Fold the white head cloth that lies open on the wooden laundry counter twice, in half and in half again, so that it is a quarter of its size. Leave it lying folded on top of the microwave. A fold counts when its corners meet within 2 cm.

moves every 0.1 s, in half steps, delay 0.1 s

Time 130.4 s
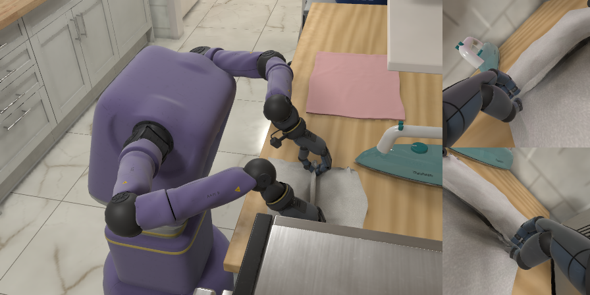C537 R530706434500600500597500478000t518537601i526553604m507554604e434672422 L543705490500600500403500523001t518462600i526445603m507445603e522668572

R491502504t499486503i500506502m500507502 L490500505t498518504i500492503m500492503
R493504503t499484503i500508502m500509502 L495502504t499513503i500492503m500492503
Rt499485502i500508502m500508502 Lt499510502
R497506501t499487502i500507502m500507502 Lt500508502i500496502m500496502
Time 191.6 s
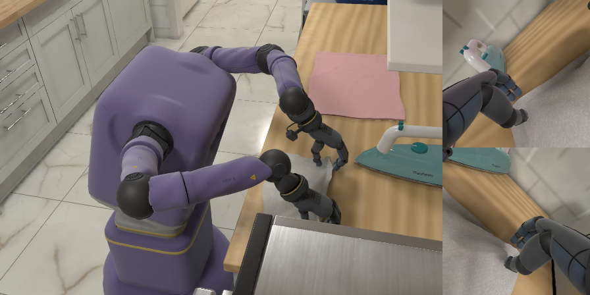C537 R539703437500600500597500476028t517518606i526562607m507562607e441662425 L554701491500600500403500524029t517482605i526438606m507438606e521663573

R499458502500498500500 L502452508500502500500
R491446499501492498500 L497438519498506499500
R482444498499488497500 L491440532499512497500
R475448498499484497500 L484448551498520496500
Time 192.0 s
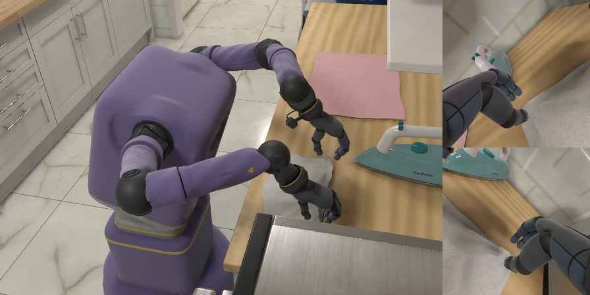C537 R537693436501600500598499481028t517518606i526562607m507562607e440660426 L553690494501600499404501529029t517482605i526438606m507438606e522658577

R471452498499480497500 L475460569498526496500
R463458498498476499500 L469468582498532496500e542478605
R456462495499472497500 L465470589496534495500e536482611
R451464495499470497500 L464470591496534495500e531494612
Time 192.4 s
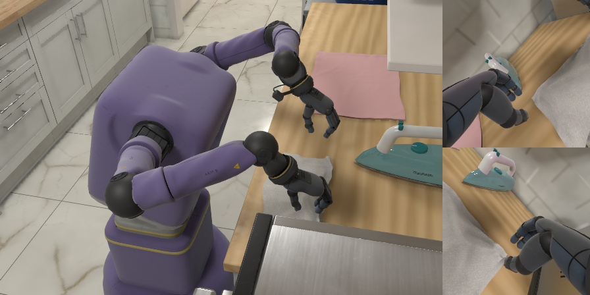C537 R530684435503600500600497498028t517518606i526562607m507562607e434662425 L547683511505600496413506550029t517482605i526438606m507438606e531652600

R452468493499470497500 L463472588498534496500e523502602
R456470495499472497500 L469476578499530494500e514504590
R462474497499476497500 L477482559499524497500
R473484497501482498500 L486490536500514500500
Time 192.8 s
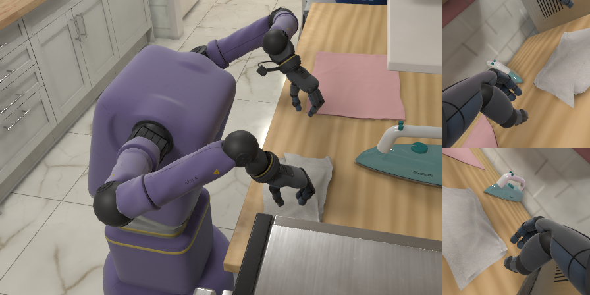C537 R521679434505600501598495517028t517518606i526562607m507562607e429665423 L541678526508599493426510566029t517482605i526438606m507438606e534652616

R488490500 L495494516
L497496505
L498496503500500500500
hold
L495502490500504500500t500502500i500498500m500498500
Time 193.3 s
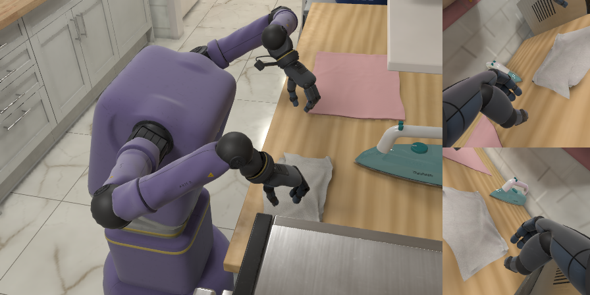C537 R519677433506600502597494523028t517518606i526562607m507562607e428667423 L540678529507599493428510569029t517482605i526438606m507438606e535653621

L486514470502510501500
L477524447502516501500t500505500i500495500m500495500
L470530431502520501500
L468534423502522501500t500506500i500494500m500494500
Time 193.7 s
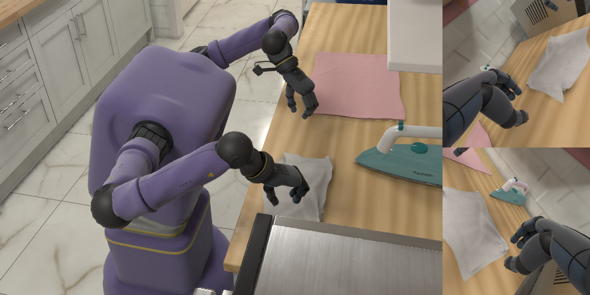C537 R519677433505600502597494522028t517518606i526562607m507562607e428666423 L538681522506600493434509574033t516484605i526435606m507435606e535655615

R498496503 L467536422502524501500e495520426
L469538426502522501500t500506500i500494500m500494500e492520431
L472538432500520500500i500496500m500496500
L478536446500514500500i500497500m500497500
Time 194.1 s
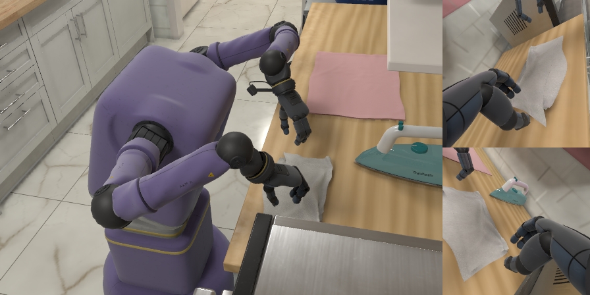C537 R519677433505600502597494522028t517518606i526562607m507562607e428667423 L531689505504600495447506584045t516490605i526429606m507429606e534658600

L483532463500510500500e494518465
L487528475500506500500e492504479
L491526480e491500480
L493528481500502500500e495508482
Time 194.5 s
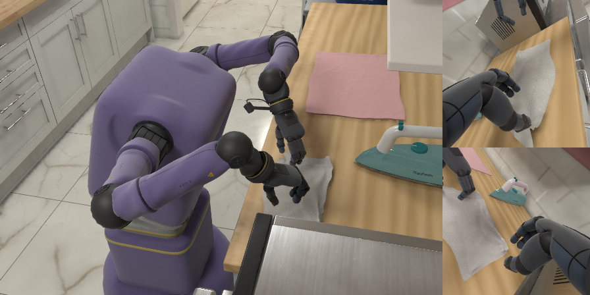C537 R519677433505600502597494522028t517518606i526562607m507562607e428666423 L527698495503600495454506589050t516493605i526427606m507427606e532661591

L495528485e498514485
L495522492
hold
hold
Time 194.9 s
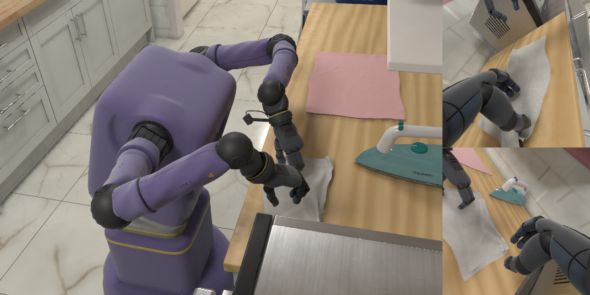C537 R519678433505600502597494522028t517518606i526562607m507562607e428666423 L526703491503600495455506589050t516493605i526426606m507426606e531663588

hold
hold
L499498502
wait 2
L498500503
hold
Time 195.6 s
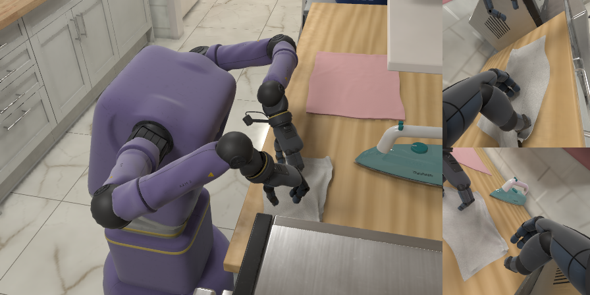C537 R519677433505600502597494522028t517518606i526562607m507562607e428666423 L526703491503600495455506589050t516493605i526426606m507426606e531663588

hold
L499500502t501504500i500497500m500497500
L500500500
L501500498t501507500i500495500m500495500
L499500497t500507500
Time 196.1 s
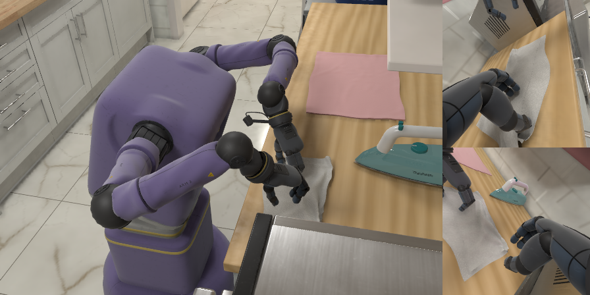C537 R519677433505600502597494522028t517518606i526562607m507562607e428666423 L527703491503600495455506589056t517495606i526424606m507424606e531663588

L499500497t500510500i500495500m500495500
L501500498t500508499
L501500498t501509499i500495500m500495500
L499500497i500497500m500497500
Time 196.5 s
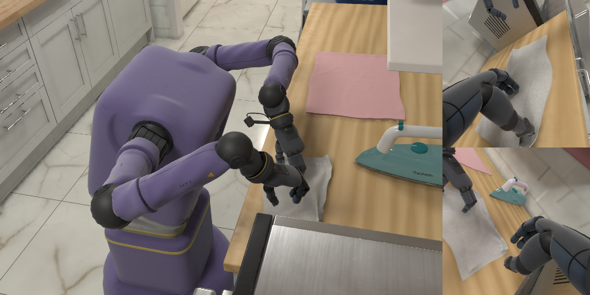C537 R519677433505600502597494522028t517518606i526562607m507562607e428666423 L527704490503600495455505589069t517504605i526419606m507419606e531664587

L500500496t501507499i500496500m500496500
Li500497500m500497500
L500498500
Lt500499500
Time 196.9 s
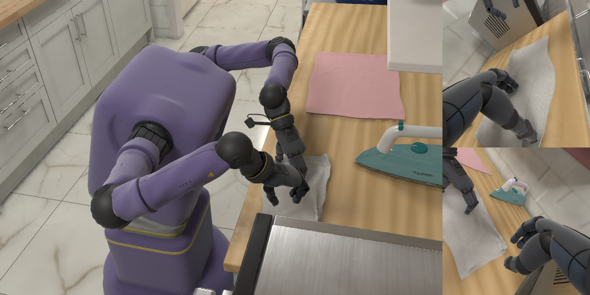C537 R519677433505600502597494522028t517518606i526562607m507562607e428666423 L528704489503600495455505589081t517511604i526415606m507415606e531664586

L499498502t500498501
Lt500497501
Lt500496501
L500486504t500495501
L500464507t499495501
L502446515498500499500
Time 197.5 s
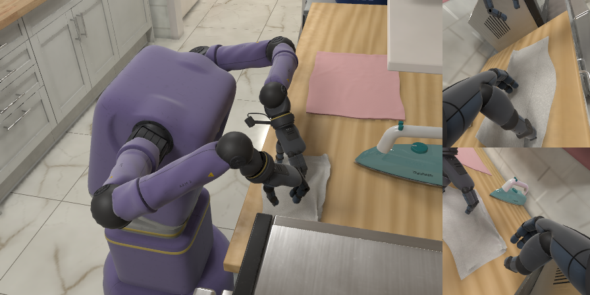C537 R519678433505600502597494522028t517518606i526562607m507562607e428666423 L528701489503600495455505589076t517506605i526414606m507414606e530663587

L504442531498502499500
L509448553498502499500
L513456577496504500500e523486572
L516464591e524488589
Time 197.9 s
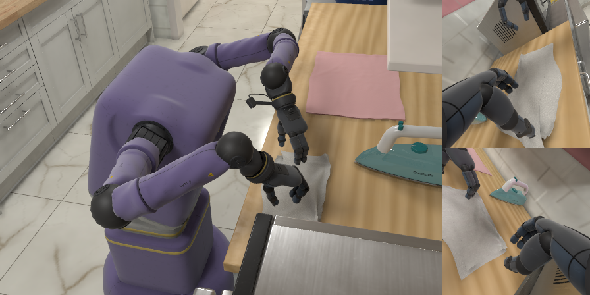C537 R519677433506600502597494522028t517518606i526562607m507562607e428666423 L529691497503600494456507590075t516505605i526414606m507414606e532659593

L515468595498504499500e520494591
L514470594498506499500e516502586
L514472590498506499500e512506586
L513478577498504499500
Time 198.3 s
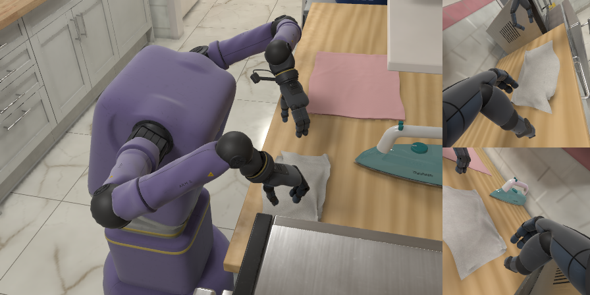C537 R519677433506600502597494522028t517518606i526562607m507562607e428666423 L533684517504600491460510591075t516505605i526414606m507414606e536657613

L509482556
L505488534500502500500
hold
L500498504
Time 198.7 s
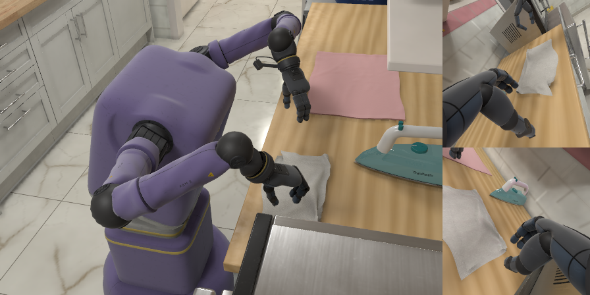C537 R519677433505600502597494522028t517518606i526562607m507562607e428666423 L535682528504599490462511592075t516505605i526414606m507414606e537658625

hold
hold
L491506477502498501500t500496501i500502500m500501500
L483518449503496502500t501490502i500506501m500504501
L475526425505494503500t500495500i500505500m500505500
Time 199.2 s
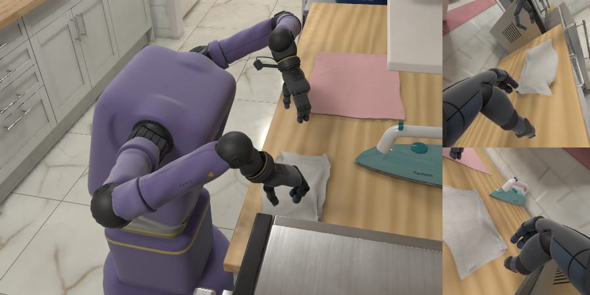C537 R519677434505600502597494522028t517518606i526562607m507562607e428666423 L535682526504600491461510592074t516505606i526414606m507414606e537658623

L474530415505494503500i500505500m500505500e488494407
L472534413505494503500i500504500m500504500
L474536422506494502500t500498500i500505500m500505500
L479534439503496502500t500496500i500505500m500505500
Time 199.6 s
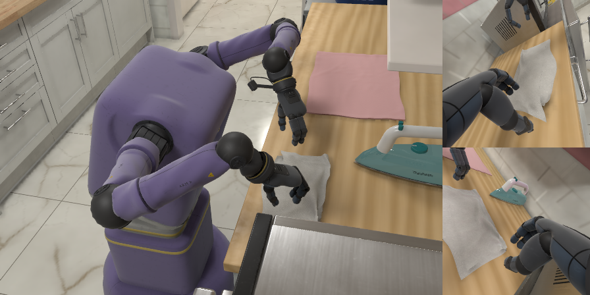C537 R519678433505600502597494522028t517518606i526562607m507562607e428666423 L529691505501600497456504590063t517499606i526421607m507421607e533658599

L485532457502498501500i500504500m500504500
L489532472500498500500t500497500
L491530477t500499500i500502500
L493528481t500491500i500507499m500504499
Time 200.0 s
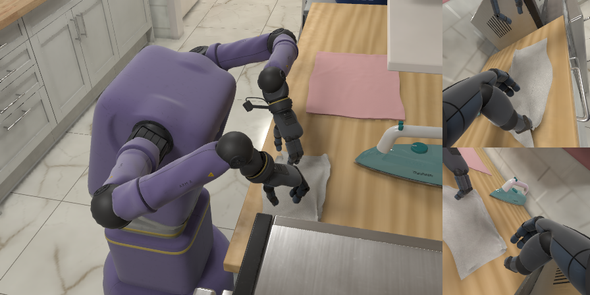C537 R519677433505600502597494522028t517518606i526562607m507562607e428666423 L526698496500600498454502589054t517495606i526425607m507425607e532661591

L494528487500500500500t500498500i500503500m500501500
L496516495t501490500i500507499m500504500
Lt500503499i500498500m500498500
L498498503t500503500
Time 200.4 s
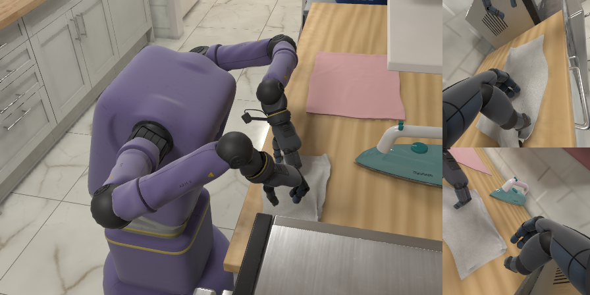C537 R519677433505600502597494522028t517518606i526562607m507562607e428666423 L525703493500600499454501589044t517489606i526430606m507430606e531663589

hold
Li500498500m500498500
L499498502t500501500
L499500502
L498502503
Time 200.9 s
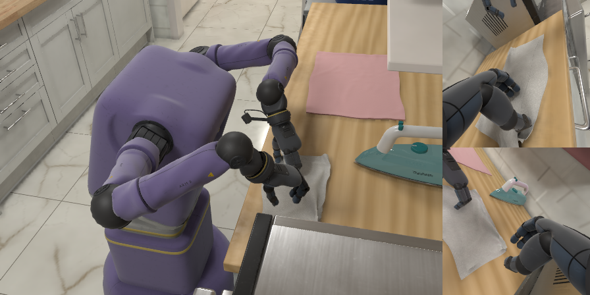C537 R519677433505600502597494522028t517518606i526562607m507562607e428666423 L525703493500600498454502589051t517493606i526426606m507426606e532664589

L498502503
hold
L498502503t500504500i500497500m500497500
hold
Lt501505499
L499504502
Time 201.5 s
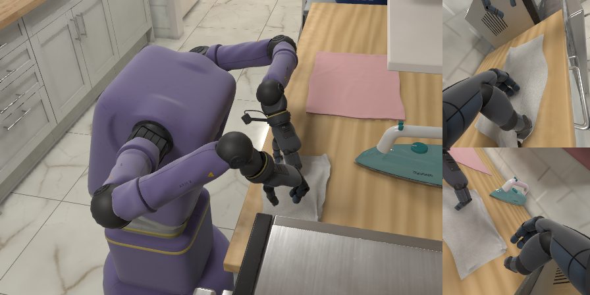C537 R519677433505600502597494522028t517518606i526562607m507562607e428666423 L525704493500600498454501589056t516496606i526424606m507424606e532664589

Lt501506499i500496500m500496500
L498502503
Lt501505500
Li500499500m500499500
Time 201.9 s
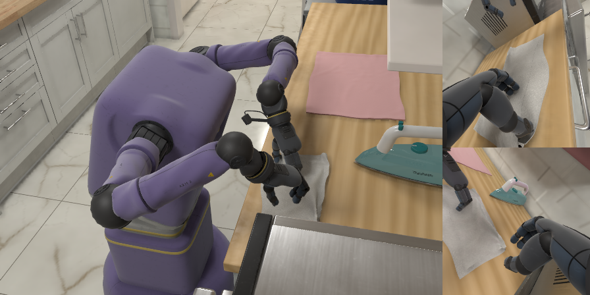C537 R519677433505600502597494522028t517518606i526562607m507562607e428666423 L525704493500600499454501589066t517502605i526420606m507420606e532664588

Lt500505500i500497500m500497500
L498502503
hold
hold
L501502503t500503500i500496500m500496500
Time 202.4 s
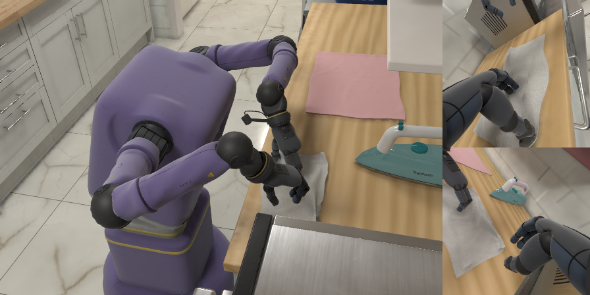C537 R519677433505600502597494522028t517518606i526562607m507562607e428666423 L525704493500600499454501589072t517505605i526418606m507418606e532664588

Li500495500
L498504503t500503500i500495500
Li500498500
L498502503t501500500
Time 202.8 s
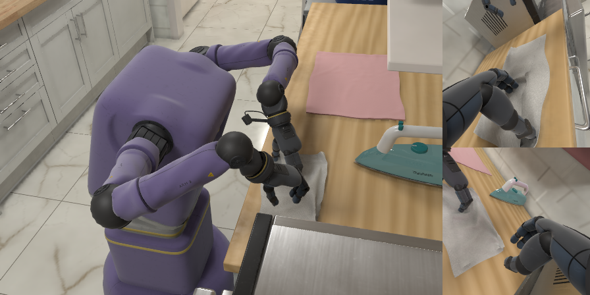C537 R519677433506600502597494522028t517518606i526562607m507562607e428666423 L525704493500600498454501589079t516508605i526414606m507414606e532664588

Li500501500
hold
Lt501498501
Lt501497501
L498494503
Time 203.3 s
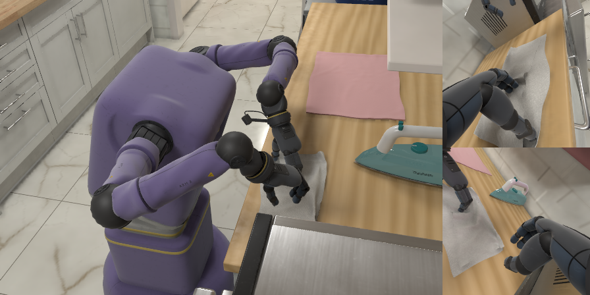C537 R519677433505600502597494522028t517518606i526562607m507562607e428666423 L525704493500600499454501589079t516509605i526414606m507414606e532664588

L500478504t501496501
L501460510
L503448521498500499500t500499500e498474518
L507446533497502498500e501468532
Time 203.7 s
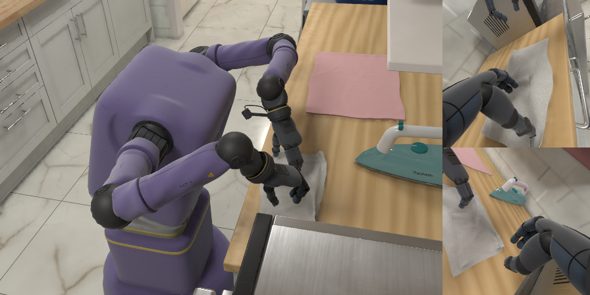C537 R519677433505600502597494522028t517518606i526562607m507562607e428666423 L526697495500600498454502589075t517505606i526414606m507414606e531661591

L512450555495504497500e511474557
L521456575495504497500
L522460585495506497500
L522468588496506500500
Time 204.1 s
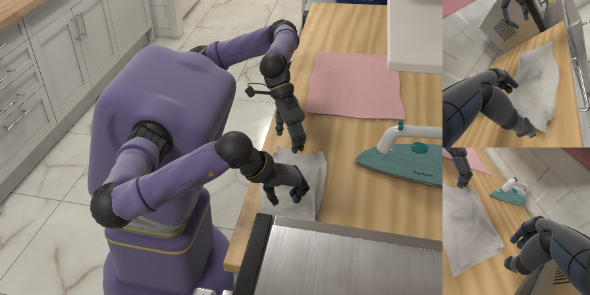C537 R519677433506600502597494522028t517518606i526562607m507562607e428666423 L529689507503600495457506590075t517505606i526414606m507414606e533656601

L523470583496504500500
L520472577495504497500
L513478561497504498500e503504559
L509486541498502499500
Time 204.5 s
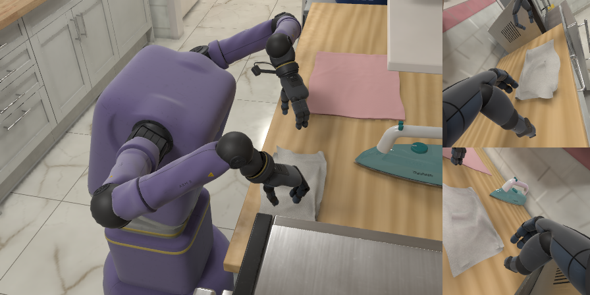C537 R519677433505600502597494522028t517518606i526562607m507562607e428666423 L534683525504599490461510591075t517505606i526414606m507414606e537658623

L505492522
hold
hold
hold
L491506477503500502500t500497500i500502500m500501500
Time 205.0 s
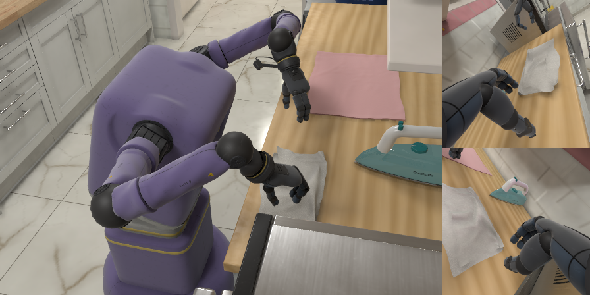C537 R519677433505600502597494522028t517518606i526562607m507562607e428666423 L535682528504599490461510591075t517505606i526414606m507414606e537658626

L482516453505498503500t500490502i500507501m500504501
L475524434508496503500t500495500i500505500m500505500
L472528428510494504500t500497500i500505500m500505500
L470532424510494504500i500504500m500504500e484496409
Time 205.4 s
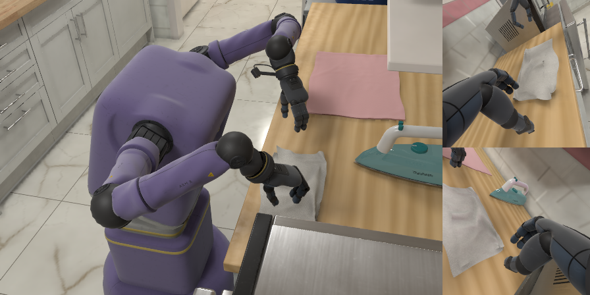C537 R519677433505600502597494522028t517518606i526562607m507562607e428666423 L532686519502600494459506591065t517499607i526418607m507418607e536657615

L471532427508494503500t499498499i500505500m500505500e479498413
L475532439505496503500i500505500m500505500e483508430
L479534451503498502500t500497500i500504500m500504500
L484534461t500497500m500501500
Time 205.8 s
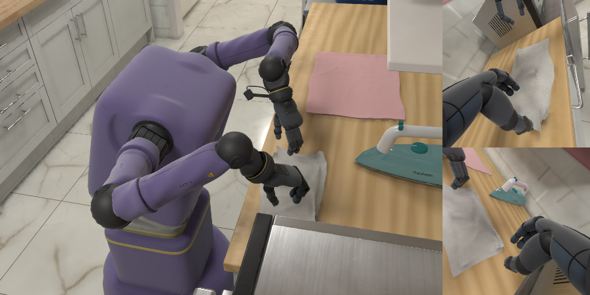C537 R519677433506600502597494522028t517518606i526562607m507562607e428666423 L526693503499600501456498590058t517497606i526423607m507423607e532657597

L486534470t500488500i500508499m500504499
L490530482500500500500t500496500i500503500m500501500
L494524491t500489500i500509499m500505500
L497512498t500504500i500498500m500498500
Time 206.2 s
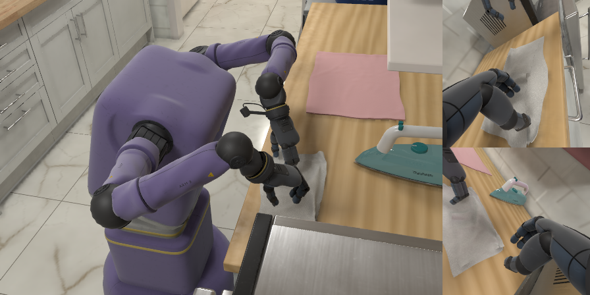C537 R519678433505600502597494522028t517518606i526562607m507562607e428666423 L523702495499600503455497589046t517490606i526428606m507428606e531661589

hold
hold
hold
L498498503
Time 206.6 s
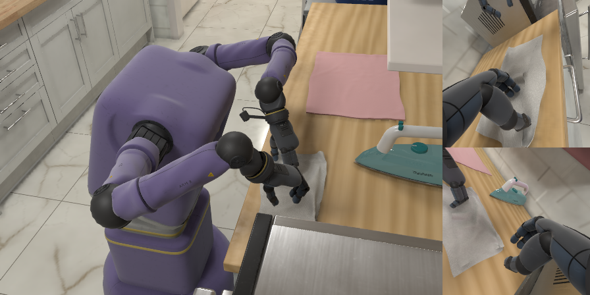C537 R519677433505600502597494522028t517518606i526562607m507562607e428666423 L523703495499600502455497589051t517493606i526426606m507426606e531661589

L498500503
hold
L498500503
L498502503
